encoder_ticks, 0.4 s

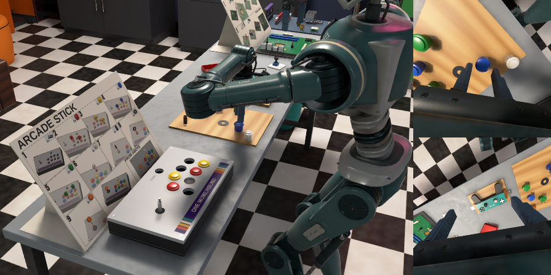R joints -23 134 45 117 131 -83 51, 353 -222 1147, 0 0 -100, 0 100 0, 110. L joints 75 35 -84 119 -102 93 -55, 362 95 915, 0 0 -100, -67 74 0, 39. Torso joints 402. Base. Camera -300 1214 1629, 49 -69 -53, -81 -58 1
1787,3570,2558,3384,3541,1104,2623,110,2900,2446,1090,3405,884,3110,1424,39,402,0,0,2048

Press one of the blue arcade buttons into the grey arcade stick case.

1787,3570,2558,3384,3541,1104,2623,110,2880,2450,1073,3397,857,3090,1415,39,402,0,0,2048
